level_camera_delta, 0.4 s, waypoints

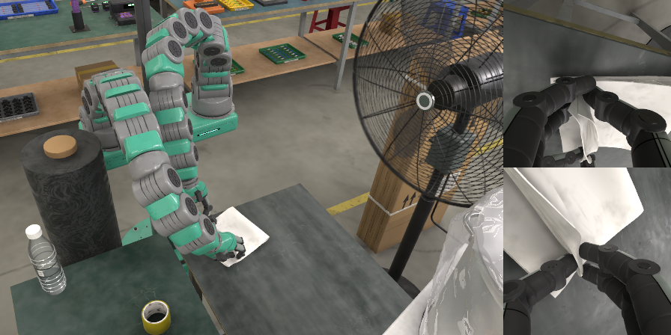R 11 955 781, 44 78 44, 84 -53 11, 0, tips 0 -17 144, 12 0 145, -12 0 146. L -99 957 889, 24 96 -14, 72 -7 69, 0, tips 0 5 145, 12 0 145, -12 -7 147. Camera 989, 4 63 77, 100 -6 0

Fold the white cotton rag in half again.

R504498499499500501506i500514500m500513500 L505501503501499501501t500509499i500487501m500494499
